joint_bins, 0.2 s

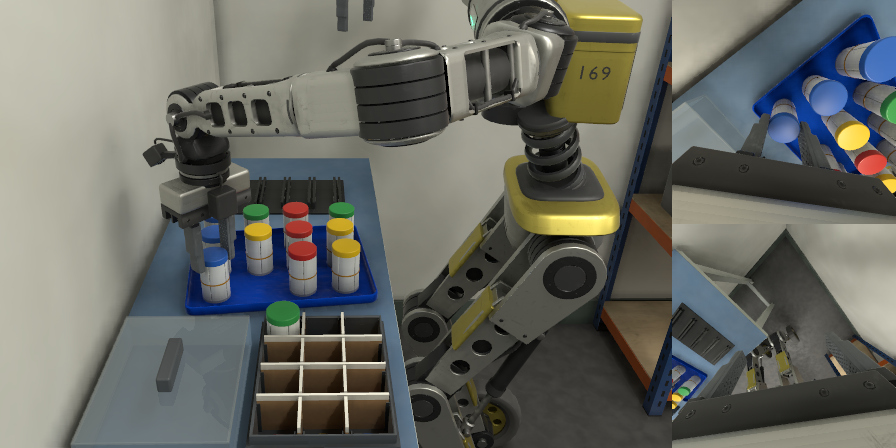R joints 110 73 -82 120 -70 110 -109, 331 -304 267, 0 0 -100, -34 -94 0, 110. L joints 100 61 -113 95 93 -75 -4, 455 345 71, 0 0 -100, -59 -81 0, 39. Torso joints 379. Base. Camera 191 1054 533, 11 -87 -48, -99 -13 1

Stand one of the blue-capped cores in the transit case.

128 128 128 128 128 128 128 255 132 129 130 130 130 122 128 80 128 128 128 128
